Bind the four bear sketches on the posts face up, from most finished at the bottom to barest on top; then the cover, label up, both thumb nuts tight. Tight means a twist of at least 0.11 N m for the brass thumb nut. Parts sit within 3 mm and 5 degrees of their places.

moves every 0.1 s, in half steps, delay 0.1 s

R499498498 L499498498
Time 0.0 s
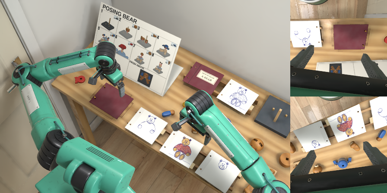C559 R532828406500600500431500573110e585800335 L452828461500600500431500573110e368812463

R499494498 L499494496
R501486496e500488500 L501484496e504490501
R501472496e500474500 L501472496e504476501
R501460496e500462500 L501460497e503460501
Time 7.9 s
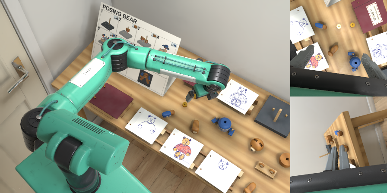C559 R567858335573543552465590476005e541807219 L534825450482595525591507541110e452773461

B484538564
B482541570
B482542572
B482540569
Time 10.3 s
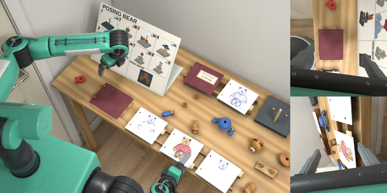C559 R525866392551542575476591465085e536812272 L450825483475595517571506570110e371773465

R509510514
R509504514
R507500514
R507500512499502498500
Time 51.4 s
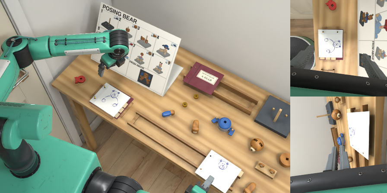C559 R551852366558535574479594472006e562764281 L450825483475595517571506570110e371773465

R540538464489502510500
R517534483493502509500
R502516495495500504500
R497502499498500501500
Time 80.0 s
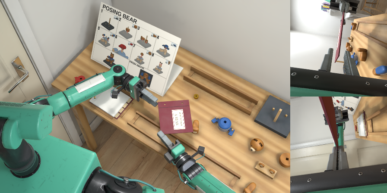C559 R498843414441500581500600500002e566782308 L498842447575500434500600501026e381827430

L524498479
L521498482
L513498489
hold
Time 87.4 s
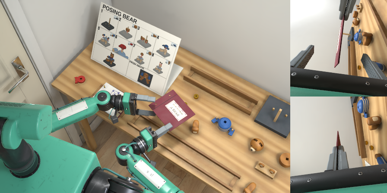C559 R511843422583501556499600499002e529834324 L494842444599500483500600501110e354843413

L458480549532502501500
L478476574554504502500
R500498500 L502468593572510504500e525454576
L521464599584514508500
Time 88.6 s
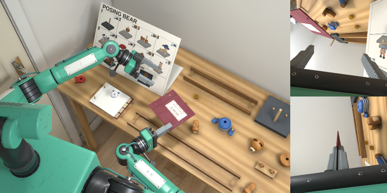C559 R511843422583501556499600499002e529834324 L495834474576557469517529594110e370808450

L453520483536536542500
L443518484535536543500
L435514491535536543500
L428508500533534543500
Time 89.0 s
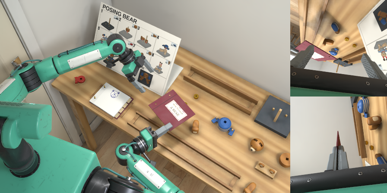C559 R511843422583501556499600499002e529834324 L485838471546584471536512593110e372797457

R487500505e485510501 L423500511533532545500
R469502515499496498500e465524502 L419488518533532545500
R448506527499492498500e453532511 L417476524533532543500
R431512533499490498500e450530527 L417466530533530543500
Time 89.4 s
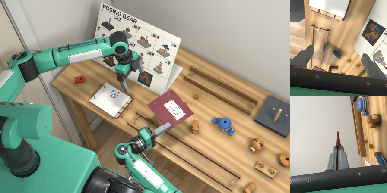C559 R508843424582501557500600499002e526837325 L472838474517597485552505585110e372788460

R421514539499488498500e451524541 L420456533533528543500
R419516542497488499500e452520545 L427450535530526542500
R420516544497488499500e450518545 L440452528523520534500
R420516544497488499500e450516544 L457462516515512524500
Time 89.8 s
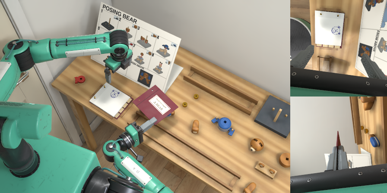C559 R492847433577500563501600498002e513843334 L454829482483598510569505572110e371773465

R419516542499488498500e450514544 L475478507509506514500
R419514542497488499500e450510544 L490490502
R422514543497488499500e452508543
R423514540497488499500e451506541
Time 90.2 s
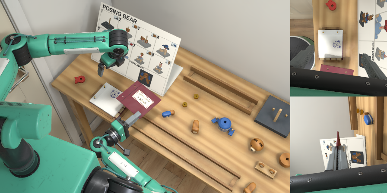C559 R475850442572501569503600496002e502846343 L450825484475595517571506570110e371770465

R422516539497488499500e450504539
R422514537497488499500e450502537
R422516537497488499500e450502537
R426520537497488499500e452500537
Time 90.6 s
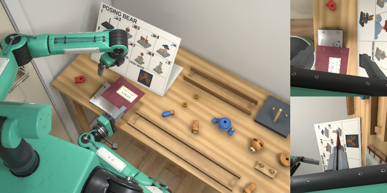C559 R459854451566501575504600495002e492846350 L450825484475595516571506570110e371770465

R440524534500490500500
R458532524500492500500
R475540513
R489540504
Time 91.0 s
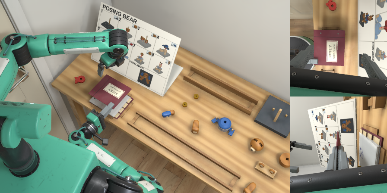C559 R448860458561501579505600495002e484846355 L449825484475595516571506570110e371770465

R497538499
R499534498
R501524497
R501510497
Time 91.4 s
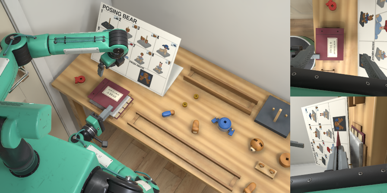C559 R447868458561501579505600494002e481847355 L450825484475595516571506570110e371770465

hold
hold
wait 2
R503498497 L501498496
L502498495
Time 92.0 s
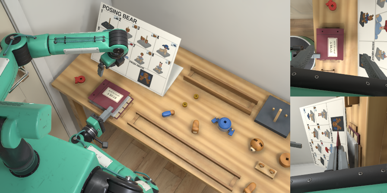C559 R447869458561502579505600494002e481847355 L450825484475595516571506570110e371770465

R503498497
hold
hold
hold
R502502499500498500500
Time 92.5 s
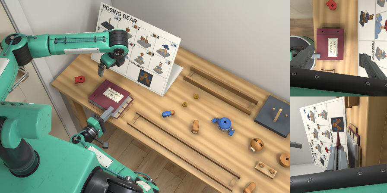C559 R447869458561502579505600494002e482847354 L450825483475595516571506570110e371770465

R504506499500496500500
hold
hold
hold
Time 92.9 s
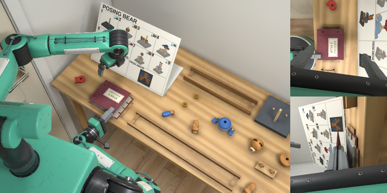C559 R448870458560502580505600494002e483847354 L450825483475595516571506570110e371770465

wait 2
R499500498
R497500499503500501500
R497500499
hold
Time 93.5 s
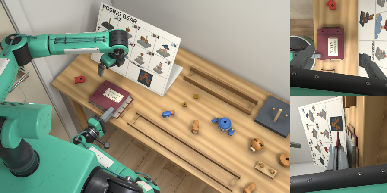C559 R448870458560501580505600495002e482847354 L450825483475595516571506570110e371770465

R499504498
R499510498
R499514498
R499514498
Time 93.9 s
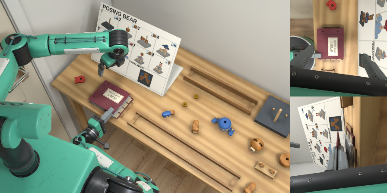C559 R447872458560500580505600496002e481847354 L450825483475595516571506570110e371770465

hold
hold
hold
R499496498
R499490498
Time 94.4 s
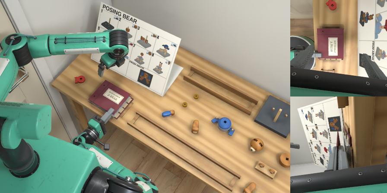C559 R447873458560500580504600497002e481847354 L450825483475595516571506570110e371770465

hold
hold
hold
R499494498
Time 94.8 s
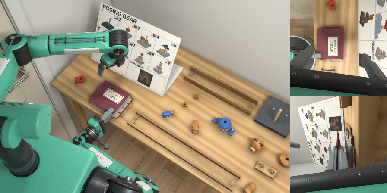C559 R447872458560501580505600495002e481847354 L450825483475595516571506570110e371770465

R501490497497500499500
R501486497
R502486495
R501490496500500500500
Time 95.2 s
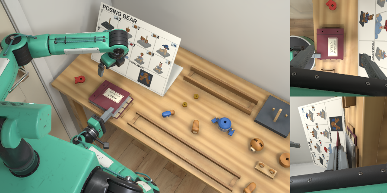C559 R448870458560502580505600494002e482847354 L450825483475595516571506570110e371770465

hold
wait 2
R500500500
R500504500502498499500
R499508498
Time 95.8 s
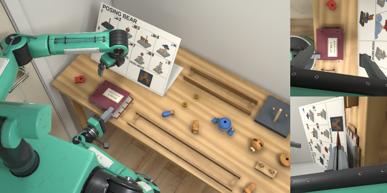C559 R448869458560502580505600494002e482847354 L450825483475595516571506570110e371770465

R501512497
R501514497
R501514497
R499508496
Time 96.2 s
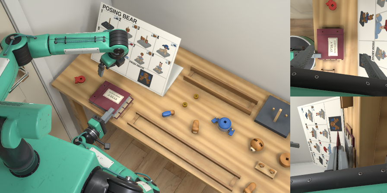C559 R448872458559501581506600494002e482847354 L450825483475595516571506570110e371770465

hold
R501500497
Re503496508
hold
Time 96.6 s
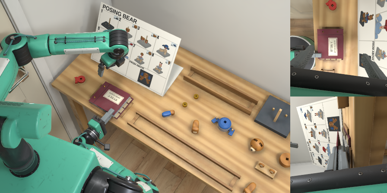C559 R448873458559501581506600494002e482847354 L450825483475595516571506570110e371770465

hold
R499498498500500500514
R499496498500500500506
hold
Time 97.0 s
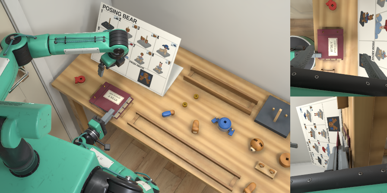C559 R448873458559501580506600494012e482847354 L450825483475595516571506570110e371770465

hold
R501498497
R504498482
R506498464
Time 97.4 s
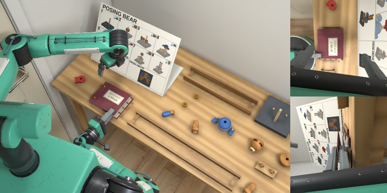C559 R448873458559502581506600494006e483847353 L450825483475595516571507570110e371770465

R506498451
R506492447 L501498497
R505468456
R504444469
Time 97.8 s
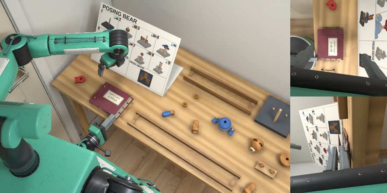C559 R449872448559502581505600494005e487848346 L450825483475595516571506570110e371770465

R503438484e521498499
R501452491502502499500e515496505
R499472496
R499488496
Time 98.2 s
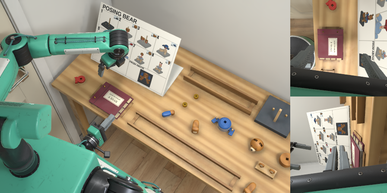C559 R449862445559502580505600494005e490848346 L450825483475595516571507570110e371770465

hold
hold
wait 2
R499500498
hold
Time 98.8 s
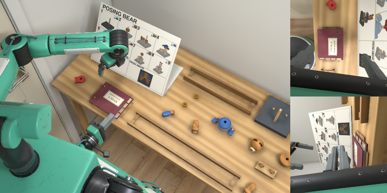C559 R449861445560501580505600494005e490848346 L450825483475595516571506570110e371770465

hold
hold
R510494505496504499532 L500496506
R526488514489508498500 L502496516500498500500
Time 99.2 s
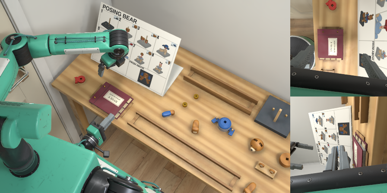C559 R449861445560501580506600494006e490848346 L450825483475595516571507570110e371770465

R554478525473516497500 L501492533501496502500
R574470533460522495500 L501486549501494502500
R584468538445520494500e515484537 L496480561499492503500
R584470538433512492500e523480547 L492480567499494504500
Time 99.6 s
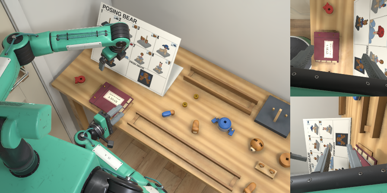C559 R461857451569516570506596472037e491847348 L450824492474595515569507572110e373769465

R578480534426502489500e530476547 L485480569498498507500
R569490526423492487500e533472545 L478480568498500507500
R561500521421480486500 L471478566496504508500
R557504516419472489500 L465480563495508508500
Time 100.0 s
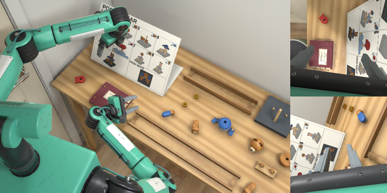C559 R479854458571548552516561423037e500841359 L446819508468594512567513573110e378764465

R556510514420466491500 L457480558491512510500
R560514514423462492500 L451478554491514510500
R564518511423460494500 L447478547490516508500
R567518510425458499500 L445478543491514503500
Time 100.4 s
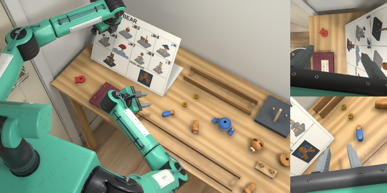C559 R491857461562569536541510409037e510833366 L437816520463593509573523565110e378761465

R571516508428456507500 L449478542493510498500e489484504
R577512506433454514500 L459476538496506495500e491480503
R580504503440454522500 L472480527498504494500
R582496502446456528500 L484488514
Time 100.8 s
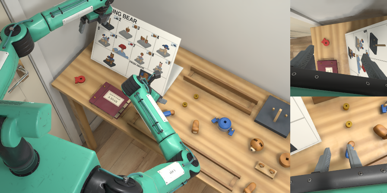C559 R507860463547587515569475432037e522823371 L428812529466594507577524559110e374757466

R581482507456456537500 L493492505501500497500
R577476508465458545500
R567478510478464546500
R553486511490470542500
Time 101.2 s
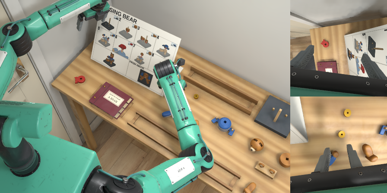C559 R523857465517599501591485462037e531813373 L427811530467594507577523560110e373757466

R537498508496478531500
R520510503499488520500
R508522499502494510500
R501528497
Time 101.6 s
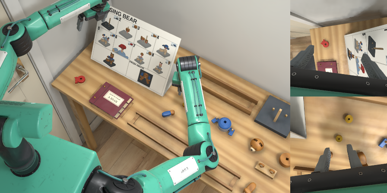C559 R529859466500600500596500472037e533811373 L427811530467594507577523560110e373757466

R499520498500500500500
hold
R497498499
hold
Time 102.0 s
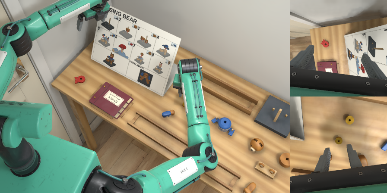C559 R529861466500600500596500472037e533812373 L427811530467594507577523560110e373757466

L499496496
hold
hold
L497496497
hold
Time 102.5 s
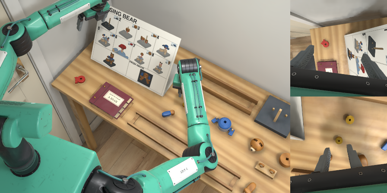C559 R529861466500600500596500472037e533812373 L428811530467594507577523560110e373757466

hold
R497496497
hold
R499510496
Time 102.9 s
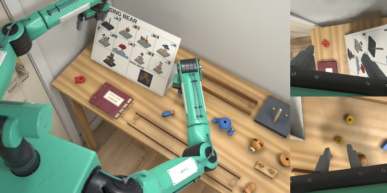C559 R528861466500600500596500472037e533812372 L427810530467594507577523560110e373757466

R499530496
R498548494
R500552494
R501548496
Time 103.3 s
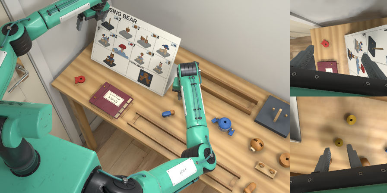C559 R528870465500600500596500472037e531814372 L427810530467594507577523560110e373757466

R499538496
R499530496
R499526498
R499518498
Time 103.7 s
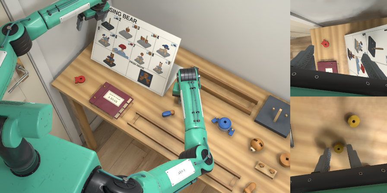C559 R529877465500600500596500472037e529816372 L427810530467594507577523560110e373757466

R497508499
hold
hold
hold
R499498498500500500462
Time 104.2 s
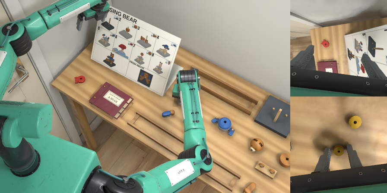C559 R528879465500600500596500472037e529816372 L427810530467594507577523560110e373757466

hold
hold
hold
R497484499
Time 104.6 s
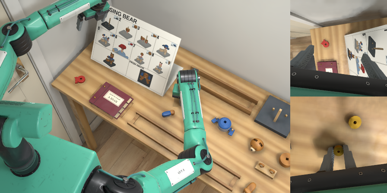C559 R529879465500600500596500472022e529816372 L427810530467594507577523560110e373757466

R497462497
R490438497502498499500
R478420499504494501500
R454422502508490505500
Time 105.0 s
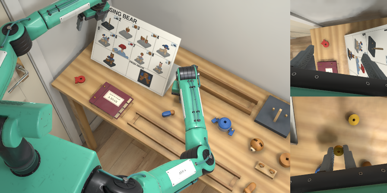C559 R526868465500600502597500474022e532814371 L427810530467594507577523560110e373757466

R424438502513488508500e492512496
R400466504515488512500
R384488508514490514500
R378502514505498515500
